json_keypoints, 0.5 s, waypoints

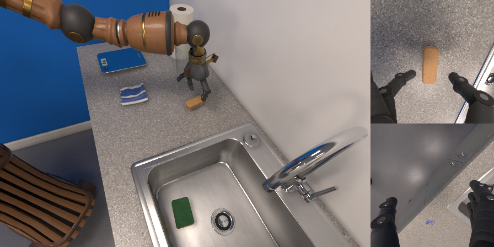R 700 -237 1136, 0 0 -100, 0 100 0, 126, tips 0 -75 145, 23 74 147, 0 74 147, -23 74 147. L 650 549 990, 12 2 -99, 82 -57 9, 59, tips 0 40 145, 23 -103 129, 0 -38 147, -23 -102 129. Camera 766 8 1507, -16 58 -80, 93 35 6
{"right": {"points": [699.6, -237.3, 1255.9, 699.7, -310.5, 1136.0, 699.6, -164.4, 1135.8], "thumb": [0.0, -75.3, 145.1], "index": [23.0, 73.6, 146.7], "middle": [0.0, 73.6, 146.7], "ring": [-23.0, 73.6, 146.7]}, "left": {"points": [635.4, 547.1, 1109.3, 682.0, 526.7, 993.6, 617.2, 572.1, 986.7], "thumb": [0.0, 39.5, 145.1], "index": [23.0, -102.7, 128.9], "middle": [0.0, -37.6, 146.7], "ring": [-23.0, -102.3, 129.0]}}

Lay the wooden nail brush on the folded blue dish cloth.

{"right": {"points": [699.7, -237.2, 1256.0, 699.7, -310.3, 1136.1, 699.6, -164.2, 1135.9]}, "left": {"points": [632.3, 548.3, 1058.5, 680.2, 528.4, 943.2, 615.1, 574.1, 935.9], "thumb": [0.0, 39.9, 145.1], "index": [23.0, -102.9, 128.6], "middle": [0.0, -37.9, 146.8], "ring": [-23.0, -103.2, 128.5]}}
